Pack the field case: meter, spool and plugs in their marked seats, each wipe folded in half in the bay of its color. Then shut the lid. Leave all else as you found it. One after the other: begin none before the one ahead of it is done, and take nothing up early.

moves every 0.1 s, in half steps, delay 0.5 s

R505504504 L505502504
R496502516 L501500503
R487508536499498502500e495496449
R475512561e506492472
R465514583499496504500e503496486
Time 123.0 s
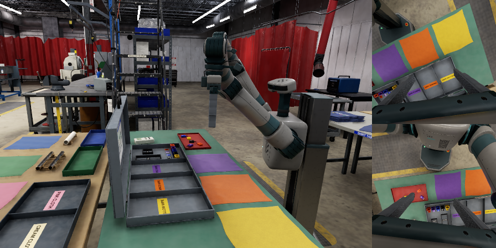C514 R547536606500600500491500400128e585509680 L527555476500600500491500400128e554527554

R459516593500496504500e495502496
R459520600500496506500e488510504
R460522602500496506500e489508507
R463524604500496504500e502500505
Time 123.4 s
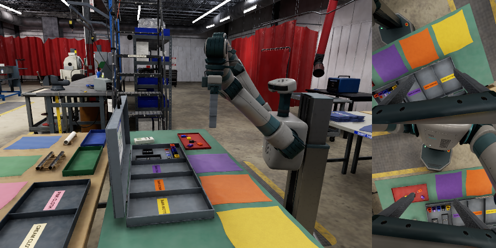C514 R546536609499600500491500400128e585510681 L527555475500600501491501400128e554527554

R463522606500494504500e504496500
R462516603500494504500
R459516604500496506500
R459520604500496506500
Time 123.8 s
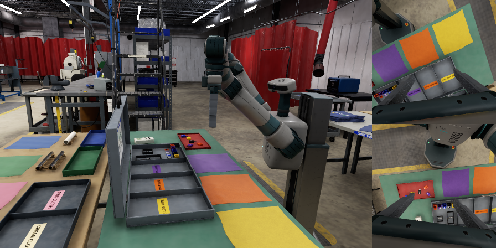C514 R539539625497600500494499400128e587511693 L527555476500600501491501400128e554527554

R460522607502496505500e487510501
R462520608502496505500e488508498
R461518605502496505500e487506495
R460518600500496504500e483508494
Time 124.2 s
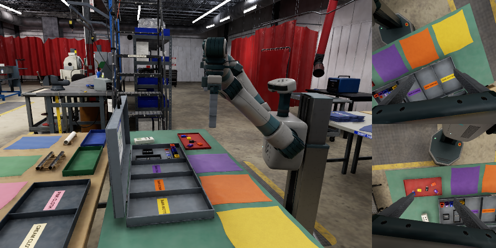C514 R532542643494600499497499400128e589514706 L527555476500600501491501400128e553527554

R460520602500494504500e481508493
R459520604500496506500e482508491
R460520600502496507500e483506489
R465516589e481502482
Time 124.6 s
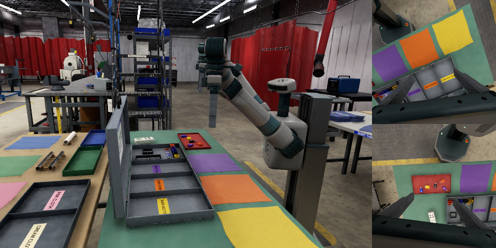C514 R524546661491600499500499400128e589520716 L527555476500600501491501400128e554527554

R471514572500496504500e479496475
R477512556
R486510537501498503500
hold
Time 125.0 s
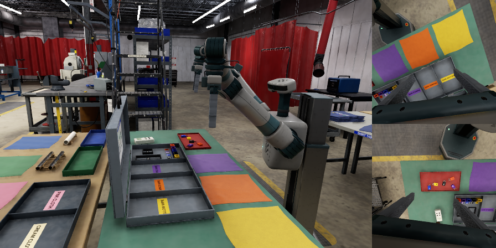C514 R516549681488599499503499400128e590527726 L527555476500600501491501400128e554527554

R499502508
hold
hold
hold
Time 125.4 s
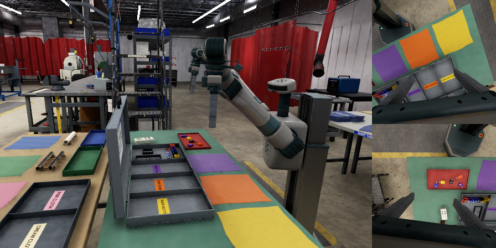C514 R511551691486599499505499400128e589530729 L527555476500600501491501400128e554527554

hold
hold
R503502503
hold
R502502505
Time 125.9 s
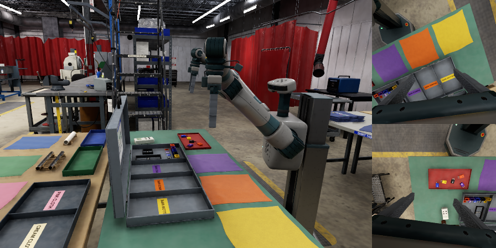C514 R511551692486599499505500400128e589530730 L527555476500600501491501400128e554527554

R502502505
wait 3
L503496503
R501502503e482470461 L503492503e495494440
Re483466466 L503484503e495486440
Re485462473 L503476503e494480442
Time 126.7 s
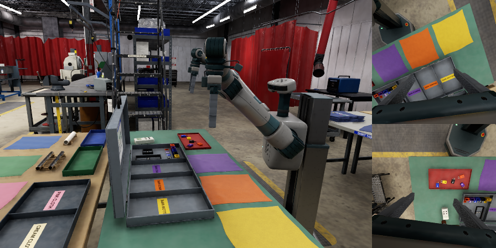C514 R511552693486599499505500400128e589530730 L527555476500600501491501400128e554527554

R503504503e484460475 L503472503e495476440
Re485456477 L501466503e495470440
R501504503e485452477 L501460503e495464438
Re482448478 L501454503e495460438
Re482448480 L503452503e495456438
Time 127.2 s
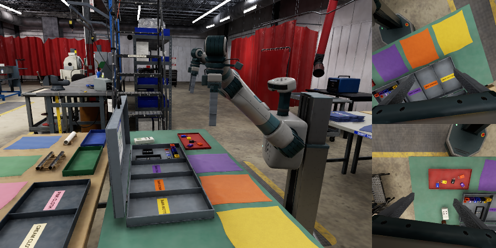C514 R511551692486599500505500400128e590529731 L527553476500600501491501400128e554525554

Re482446480 L503450503e495454438
Re482444480 L503450503e495454438
Re482444480 L503448503e495454438
Re480444480 L502450505e495454438
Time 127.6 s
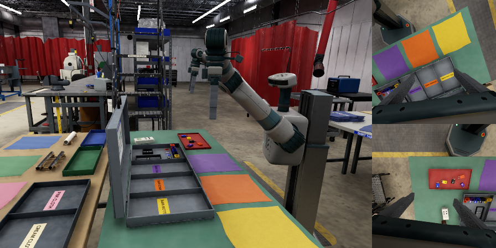C514 R511552692486599500505500400128e590526734 L527547476500600501491501400128e554519554

Re478444479 L500452504e493454438
Re479444477 L501454503e494458436
R501500503e477446475 L501458503e495462434
Re476450472 L503464503e495468434
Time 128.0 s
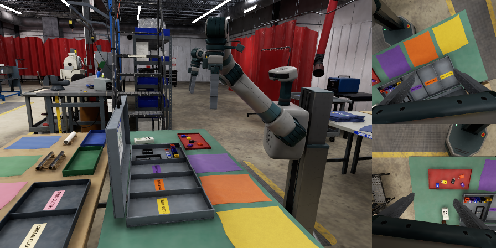C514 R511552692486599500505500400128e591521738 L527538476500600501491501400128e554511554

Re477454470 L503468503e497472435
Re476456468 L503474503e495478434
L501480503e495486432
hold
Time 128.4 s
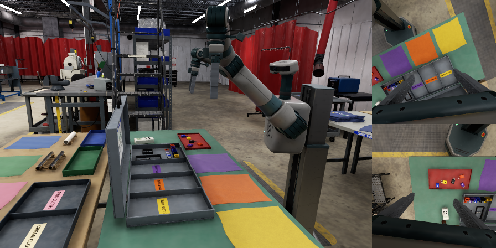C514 R511552692486599500505500400128e591516741 L527529476500600501491501400128e554502554

R501500503
hold
hold
hold
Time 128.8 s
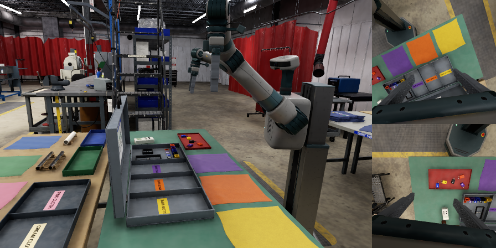C514 R511552692486599500505500400128e591513743 L527524476500600501491501400128e554496555

hold
B506499506
B516498515
L499502504 B528498526
B538498535
B546498541
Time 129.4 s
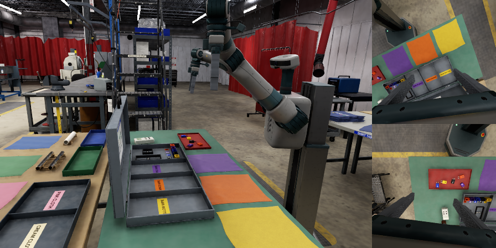C514 R511552692486599499505500400128e591512744 L527523476500600501491501400128e553495554

B549497543
B550497544
B547498544
B543499540
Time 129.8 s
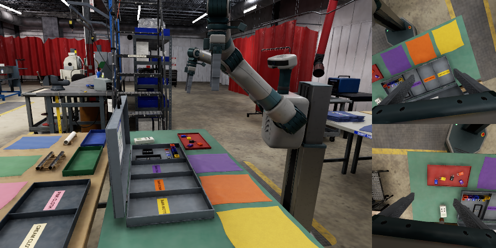C514 R502551686486599499509500400128e580512743 L526523470500600501495501400128e550495552

B536499533
B526499525
B513499515
hold
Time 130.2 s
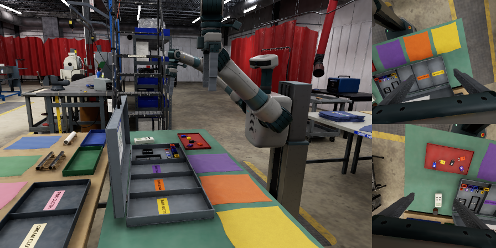C514 R469554672487599496522499402128e543511734 L521523462501600499508499400128e538494540

hold
hold
hold
hold
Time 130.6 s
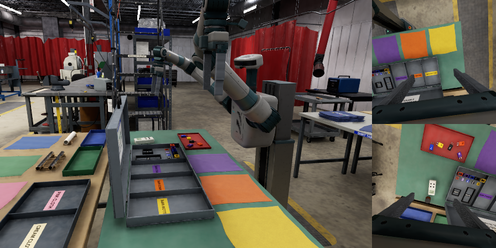C514 R450552651486599496532501405128e517508723 L523524447500600501518501402128e532492527

hold
hold
hold
hold
